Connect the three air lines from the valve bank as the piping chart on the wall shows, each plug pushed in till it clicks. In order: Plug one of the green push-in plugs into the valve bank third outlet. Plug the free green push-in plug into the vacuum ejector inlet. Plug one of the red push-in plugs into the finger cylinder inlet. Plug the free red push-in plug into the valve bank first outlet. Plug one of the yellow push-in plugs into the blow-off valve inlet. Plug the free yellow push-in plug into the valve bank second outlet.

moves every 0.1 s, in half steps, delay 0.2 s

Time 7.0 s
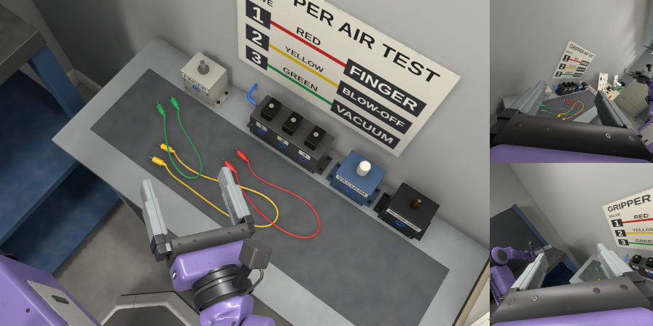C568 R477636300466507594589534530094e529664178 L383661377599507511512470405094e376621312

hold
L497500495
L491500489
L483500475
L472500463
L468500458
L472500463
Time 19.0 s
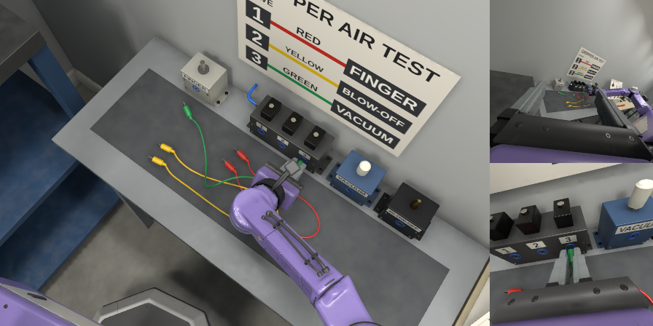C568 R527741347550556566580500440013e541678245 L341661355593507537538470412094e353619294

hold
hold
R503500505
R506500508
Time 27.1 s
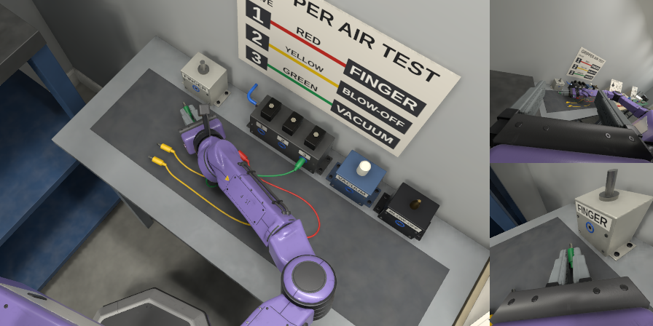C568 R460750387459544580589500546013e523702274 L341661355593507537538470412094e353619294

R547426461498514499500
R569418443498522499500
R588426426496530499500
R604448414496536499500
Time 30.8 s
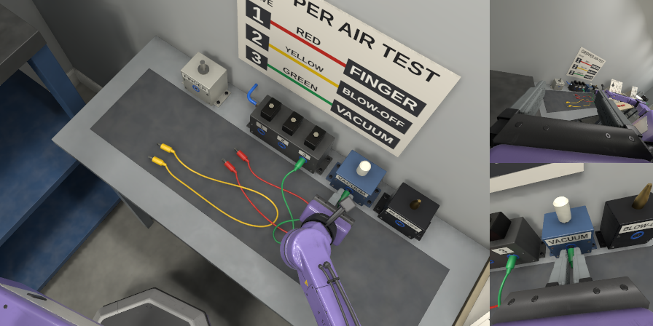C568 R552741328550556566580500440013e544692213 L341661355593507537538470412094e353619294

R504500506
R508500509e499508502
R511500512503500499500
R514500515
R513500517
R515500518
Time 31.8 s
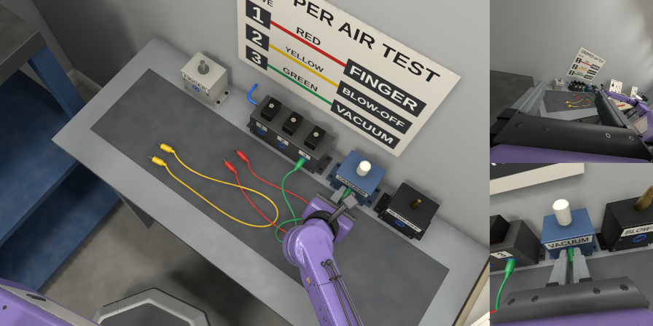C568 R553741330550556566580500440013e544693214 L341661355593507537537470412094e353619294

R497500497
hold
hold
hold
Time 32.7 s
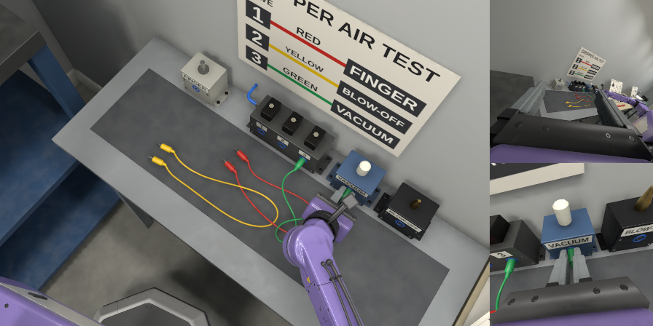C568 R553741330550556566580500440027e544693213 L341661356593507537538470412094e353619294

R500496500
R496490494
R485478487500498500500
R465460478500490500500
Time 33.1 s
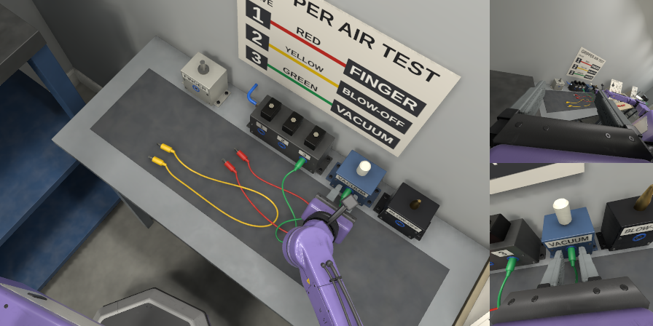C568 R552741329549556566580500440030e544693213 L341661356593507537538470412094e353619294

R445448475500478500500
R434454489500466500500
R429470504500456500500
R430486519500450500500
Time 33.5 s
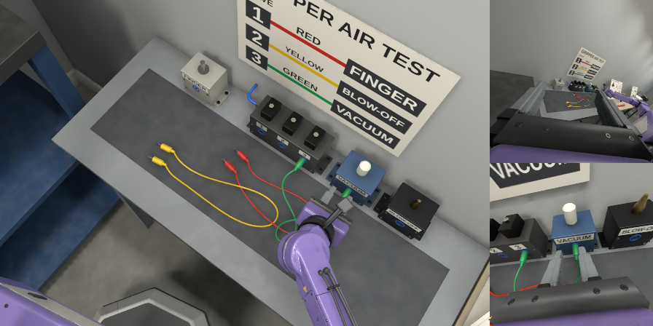C568 R547735326545556569584500446030e544692209 L341661356593507537538470412094e353619294

R430494525500448500500
R432498526500448500500
R430500525500448500500
R430500525502448501500
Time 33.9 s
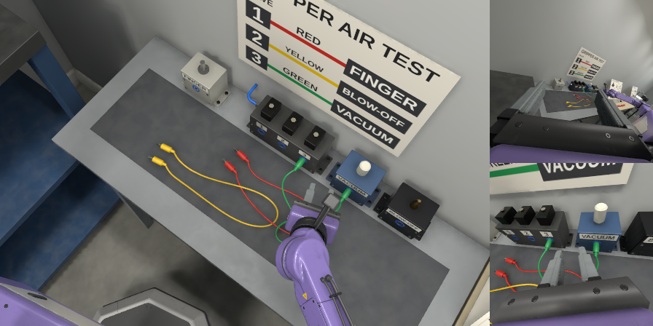C568 R536732329526556578595500469030e543691205 L341661356593507537538470412094e353619294

R430500525502446501500
R433498524502448501500
R433498524502446501500
R434498522500448500500
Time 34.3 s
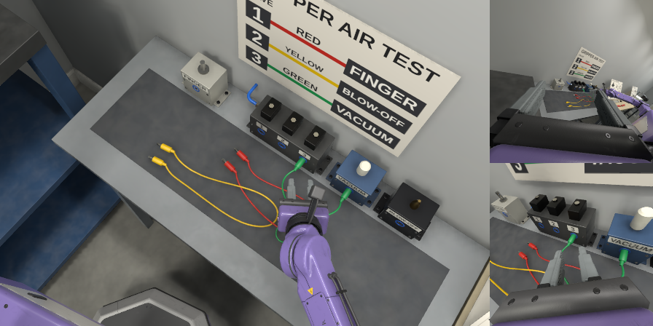C568 R525732333502556583600500497030e543691206 L341661356593507537538470412094e353619294

R432500522500448500500
R432498522500448500500
R432500520501448503500
R430504519501446503500e505510550
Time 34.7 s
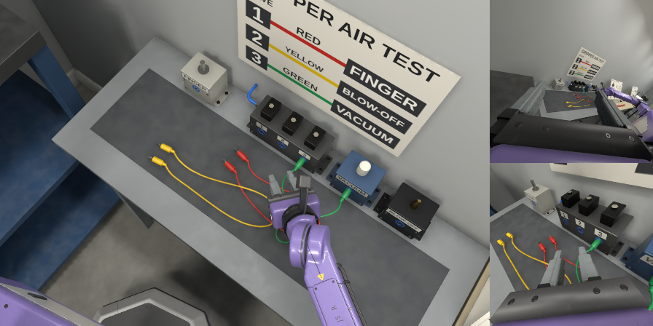C568 R514732337479556580597500526030e544691211 L341661356593507537538470412094e353619294

R430512519502448501500e503520554
R431522517502448501500e502524558
R436534517500454500500
R447536514500462500500
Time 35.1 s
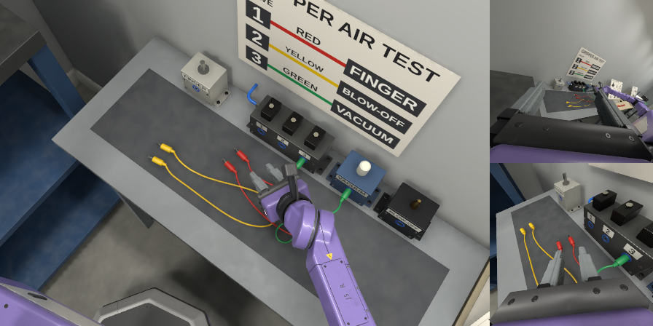C568 R503733340457556571586500552030e545692218 L341661356593507537538470412094e353619294

R461532510500472500500
R477520505
hold
hold
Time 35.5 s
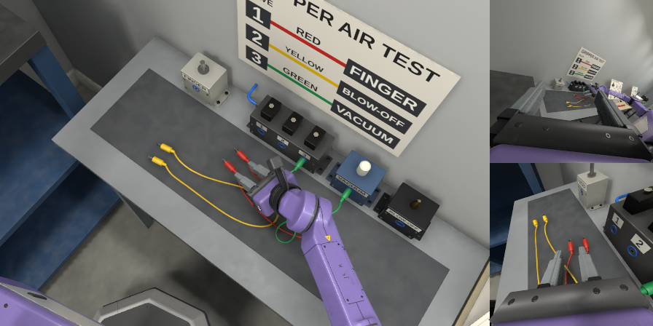C568 R495739342444556561573500568030e545695227 L341661356593507537538470412094e353619294

hold
hold
R494506506
R487514513
R475526525
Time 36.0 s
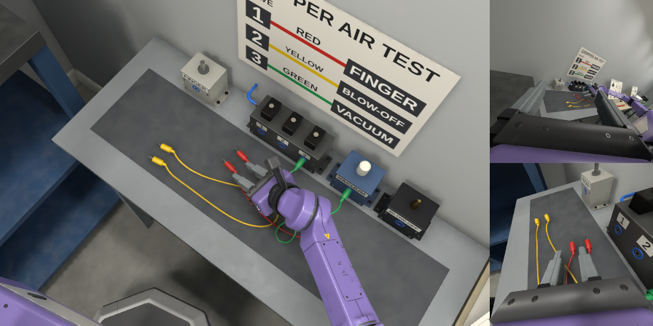C568 R494739342443556560572500569030e545696228 L341661356593507537538470412094e353619294

R465536535
R465542537
R468542532502498501500
R478536522
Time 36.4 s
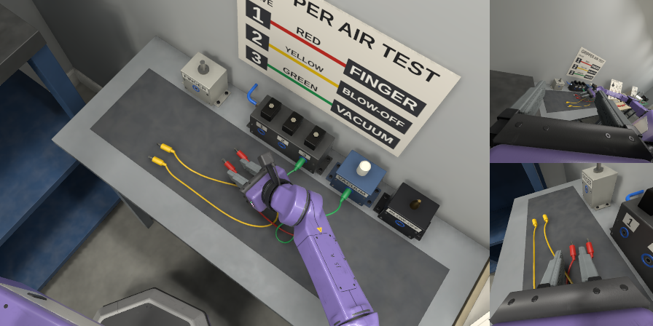C568 R491743346442556559572500570030e544697233 L341661355593507537538470412094e353619294

R486530516
R491520508500500500500
hold
hold
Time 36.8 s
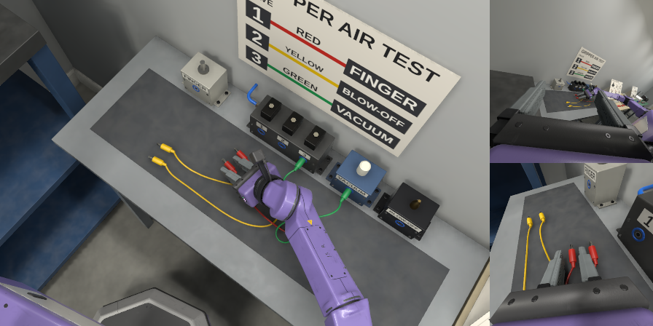C568 R487749350442555559571500570030e543700238 L341661356593507537538470412094e353619294

hold
hold
R497502501500500500470
hold
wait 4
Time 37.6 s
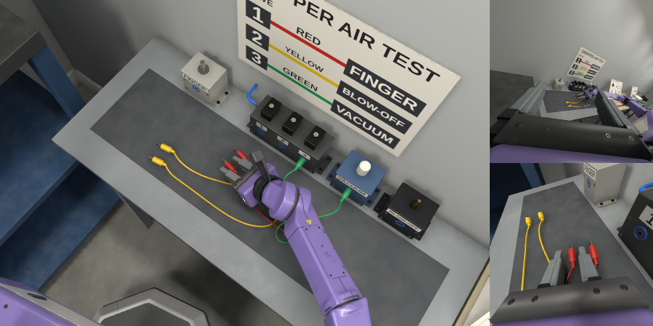C568 R487750350442556559571500570025e542701239 L341661355593507537538470412094e353619294

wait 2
R499496502
R496484505500502500500
R490460511498508499500
R481432519499516497500
R472418527495524496500
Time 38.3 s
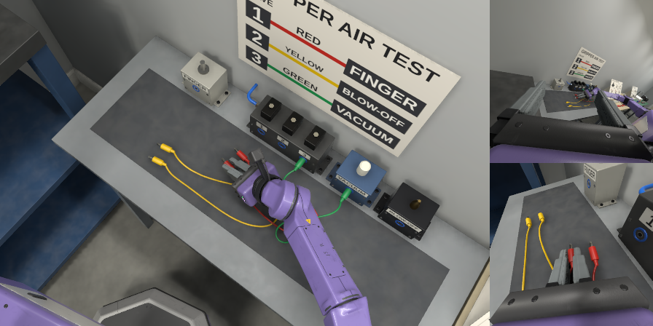C568 R486749351442556560572500570013e542700239 L341661356593507537538470412094e353619294

R463422534494534494500
R461442540490540492500
R461468540486544491500
R466486539485546493500
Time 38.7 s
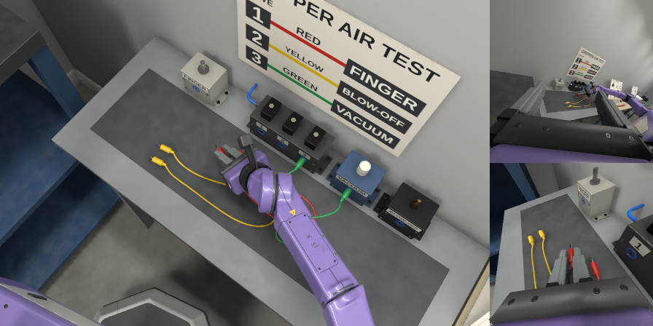C568 R482737355452559565580500559013e542693243 L341661355593507537538470412094e353619294

R467498537484548492500
R467500537485550493500
R467502537487550494500
R465502537489550496500
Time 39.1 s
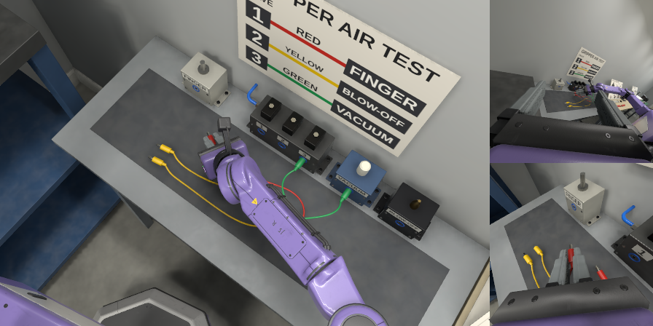C568 R476735361471566569592501538013e539685253 L341661356593507537538470412094e353619294

R465502537492550497500
R463502536496550499500
R463502536500550500500
R461502535503550499500
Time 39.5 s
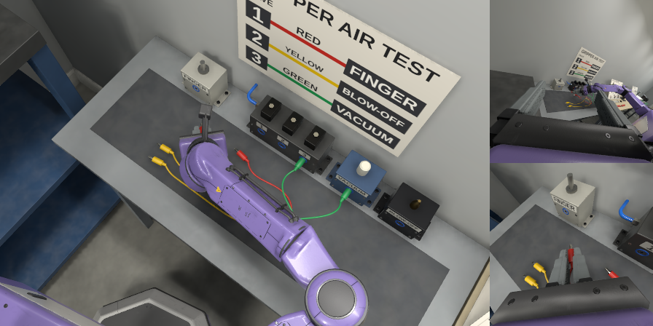C568 R471735367491571570599500513013e531681265 L341661356593507537538470412094e353619294

R462502538506550500500
R463500536511550497500
R463500536514548496500
R463498534516548495500
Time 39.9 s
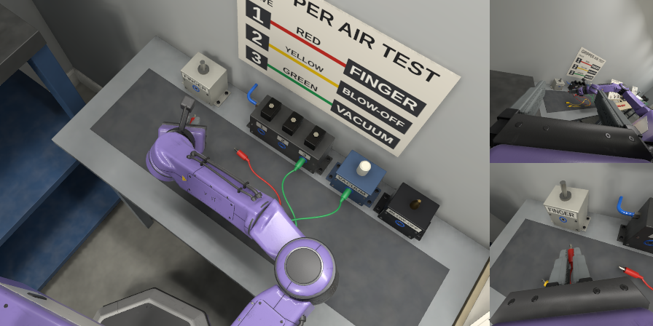C568 R465736373511570571599500485013e521679277 L341661356593507537538470412094e353619294

R465498535516546495500
R469500536517544493500
R474504540517542493500
R487512544515538492500
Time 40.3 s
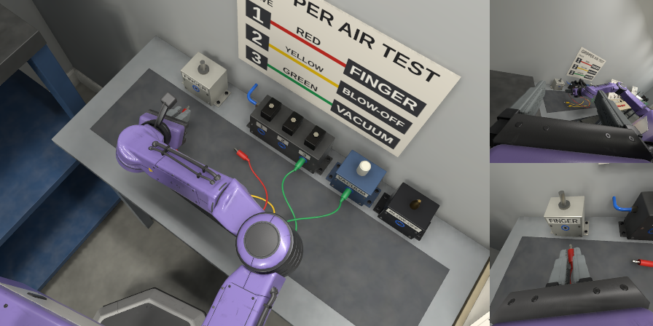C568 R459736379531564571592500460013e506678287 L341661356593507537538470412094e353619294

R502522551511530493500
R515526549
R522526543503510497500
R520520530
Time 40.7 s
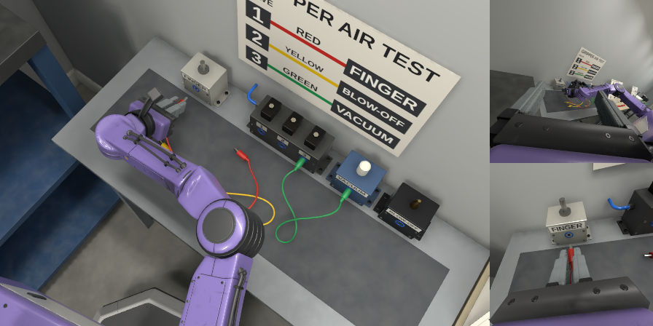C568 R457738386547557567582500442013e491681293 L341661356593507537538470412094e353619294

R513512517
hold
hold
hold
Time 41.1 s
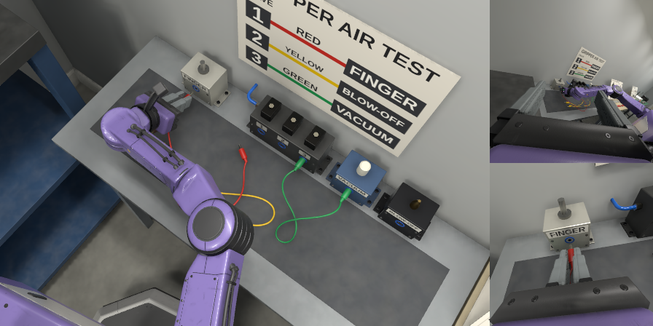C568 R460741391550556567580500440013e486685295 L341661356593507537538470412094e353619294

hold
hold
R504500506
R508498513499500502500
R514498521
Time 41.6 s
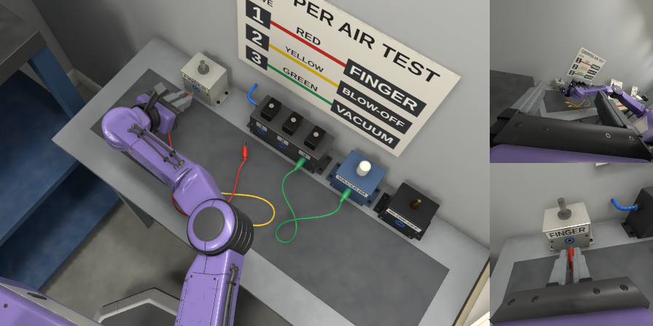C568 R460741391550556567580500440013e486685295 L341661356593507537538470412094e353619294

R519498525
R515500518
hold
R506500506
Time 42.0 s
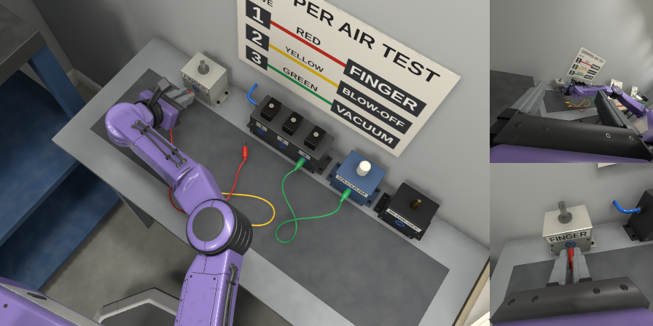C568 R462741394550556566580500440013e486686295 L341661356593507537538470412094e353619294

hold
hold
R505500504503500499500
hold
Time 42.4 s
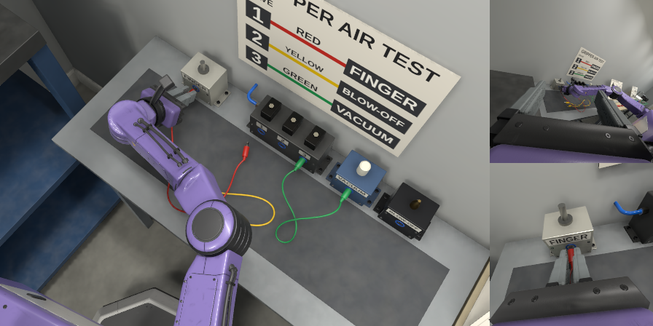C568 R462740395549557566580500440013e486687295 L341661355593507537538470412094e353619294

hold
hold
R507500504
R510500508
R515500513
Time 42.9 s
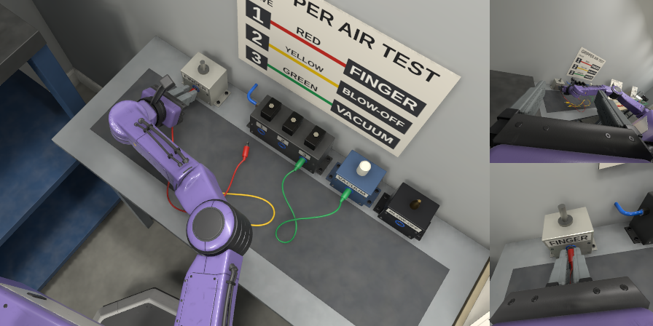C568 R463741395549556567580500440013e486687295 L341661356593507537538470412094e353619294

R518500516501502498500
R518500516
R520500517503502497500
hold
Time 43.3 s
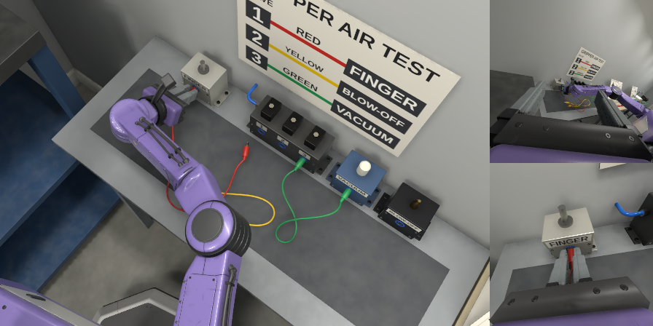C568 R463741396549557566580500440013e486687295 L341661355593507537538470412094e353619294

R516500516
R506500506503500499500
R495500496500500500500
R494500494
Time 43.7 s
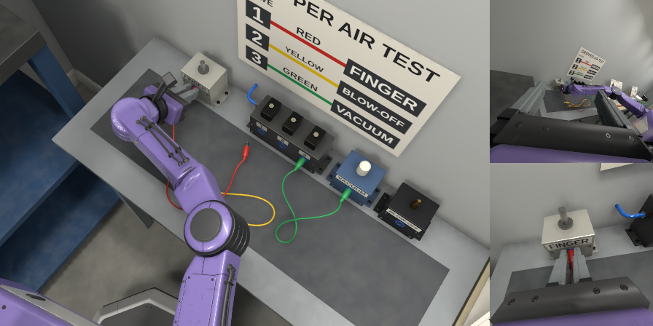C568 R464741397550556566580500440013e485688295 L341661355593507537538470412094e353619294

hold
R494498494
hold
hold
R501498498500500500500
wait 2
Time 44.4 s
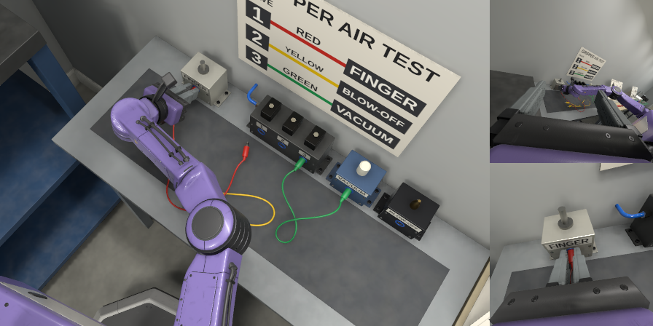C568 R464741397550556566580500440013e485687295 L342661356593507537537470412094e353619294

R499498497
R500500500
hold
hold
hold
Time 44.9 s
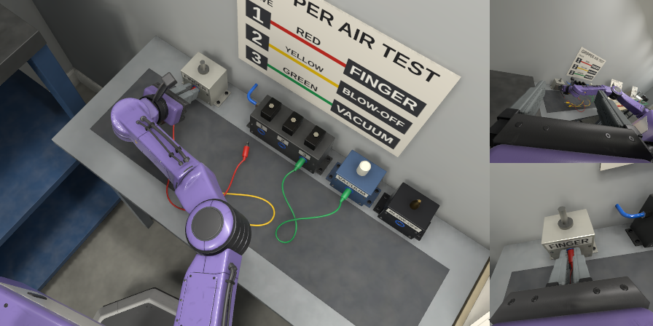C568 R464741397550556567580500440013e485687295 L341661356593507537538470412094e353619294

R501500498500500500517
hold
hold
R500498500
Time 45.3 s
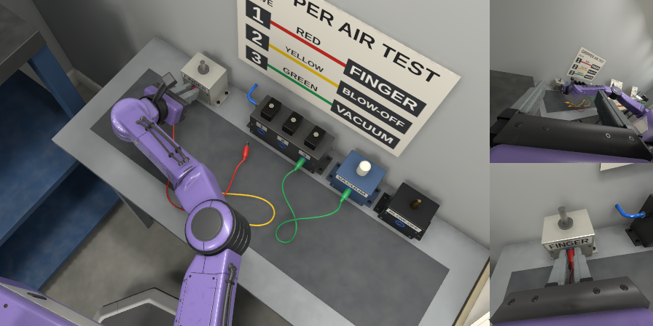C568 R464741396550556567580500440028e485688295 L341661356593507537538470412094e353619294

hold
R495494496
R487486487499500502500
R485472468499496502500
R490458446497492501500
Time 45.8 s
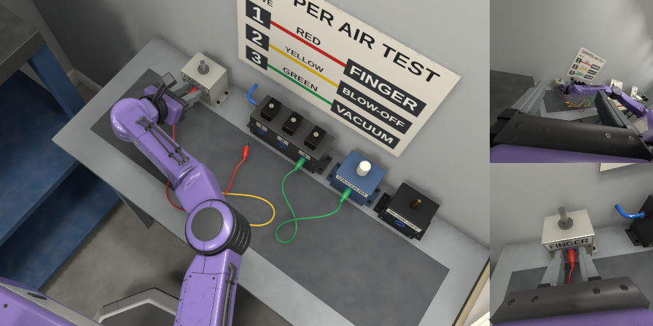C568 R464740396550556567580500440030e485687295 L341661356593507537538470412094e353619294

R513454424498486499500
R537462409498480499500
R561476400500476500500
R576488397499472502500
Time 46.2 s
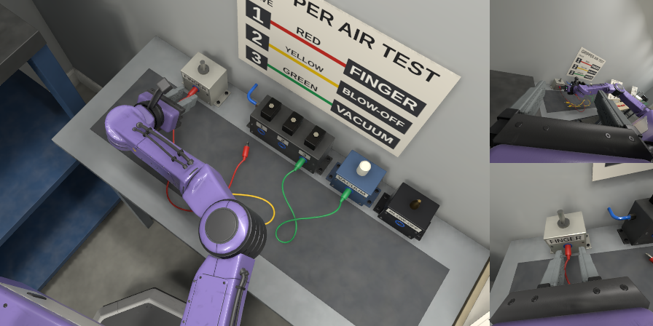C568 R463734388546556569583500444030e492681293 L341661356593507537537470412094e352619294

R585496397499470502500
R586500398497470501500
R586506398498470499500
R586512398498470499500
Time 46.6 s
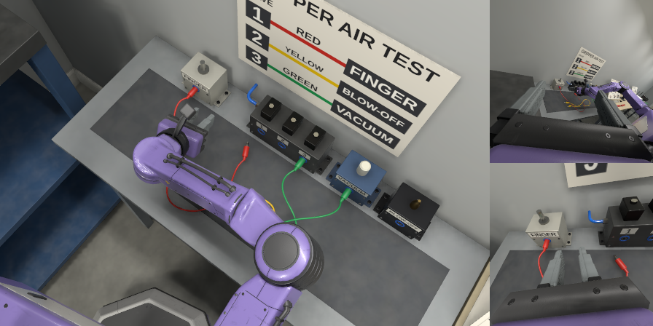C568 R474732372535556575591500458030e513674282 L341661356593507537537470412094e352619294

R580524404500472500500
R571534414500476500500
R555540430500480500500
R539538452
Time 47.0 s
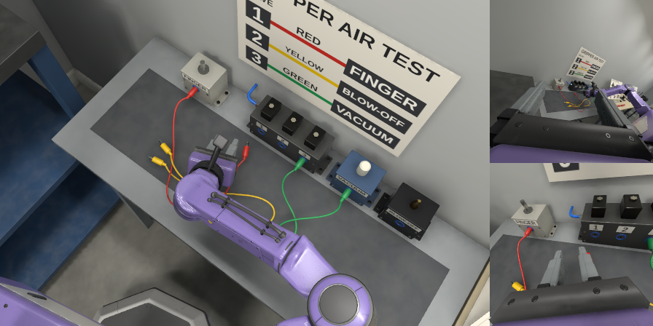C568 R487734357522556579596500473030e532675262 L341661356593507537537470412094e352619294

R522528472498492499500
R511516487
hold
hold
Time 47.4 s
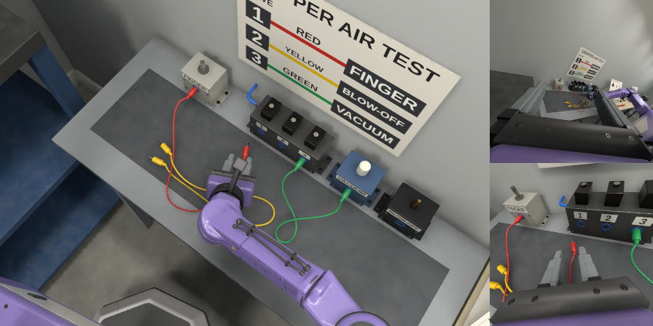C568 R493739349516557581598500480030e540679249 L341661355593507537537470412094e352619294

hold
hold
R501504509
R504510518
R509522537502498501500
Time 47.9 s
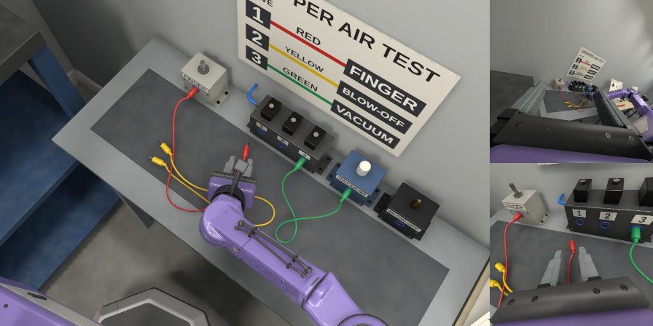C568 R494740348516557581598500481030e540679248 L341661356593507537538470412094e353619294

R513532551
R512538552
R510540546499498502500
R506536532
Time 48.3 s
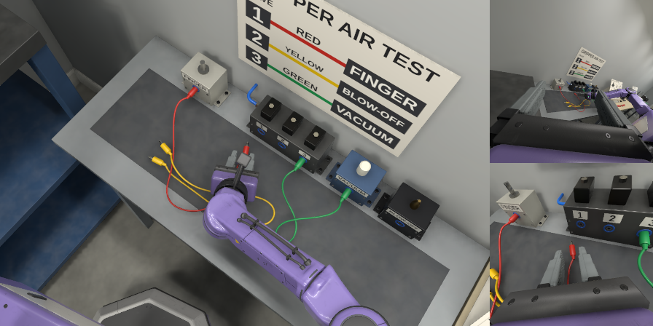C568 R495743354516557581598500481030e539681251 L341661356593507537538470412094e353619294

R504530520
hold
R501510504
hold
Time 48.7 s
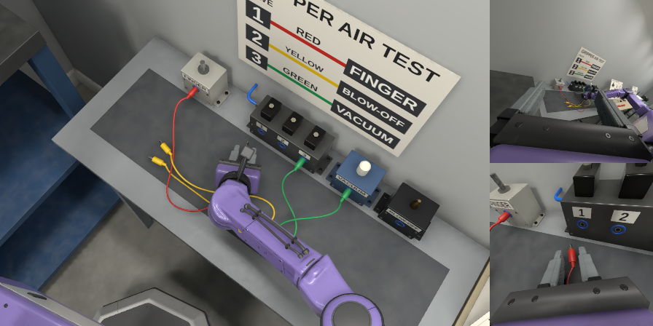C568 R496749359515557581598500482030e538684255 L341661356593507537538470412094e353619294

hold
hold
R500500500500500500470
hold
R500500500
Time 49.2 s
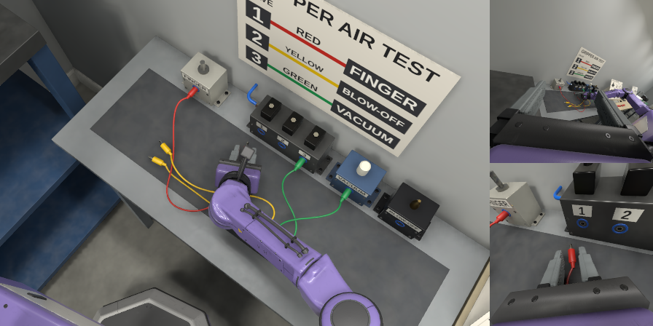C568 R496750360515557581598501482030e537685256 L341661356593507537538470412094e353619294

hold
R500494500
R501484498
R499462497500504500500
R499434496500508500500
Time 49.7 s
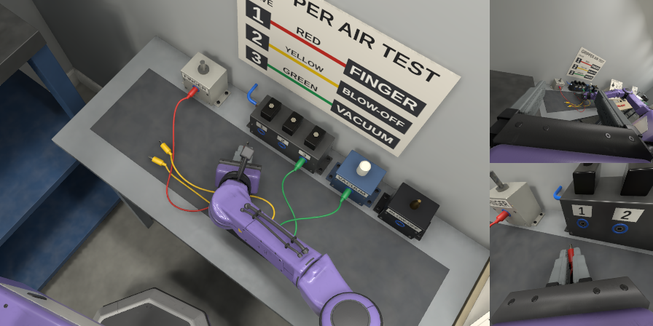C568 R496750360515557581598501482012e537685256 L341661356593507537538470412094e353619294

R496420492500518500500
R494422487500528500500
R493442483500538500500
R492468479501544498500
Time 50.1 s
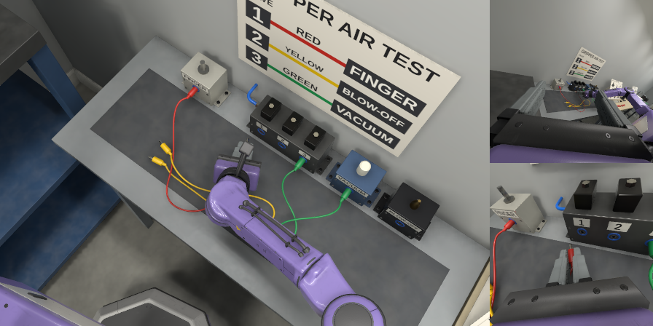C568 R496742359517557580598501478012e537680255 L341661356593507537538470412094e353619294

R496492482501546498500
R500508487499544497500
R509520503498540499500
R521528520500530500500
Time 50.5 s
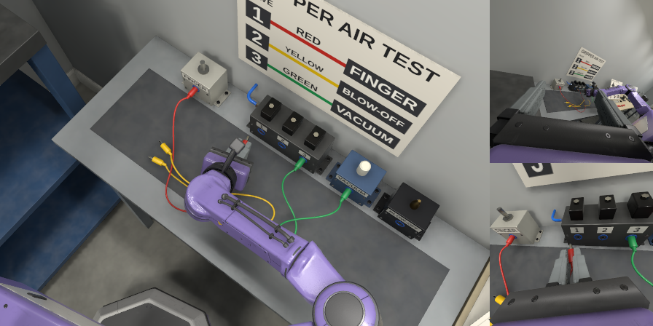C568 R495734356534557575591501458012e533674261 L341661356593507537538470412094e353619294

R526532530500520500500
R525528532
R520518523
R510510514500502500500
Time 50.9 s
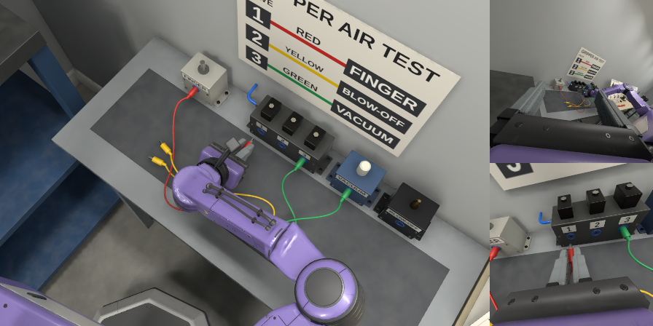C568 R498738358548557567582500442012e528675268 L341661356593507537538470412094e353619294

R504504506
hold
hold
hold
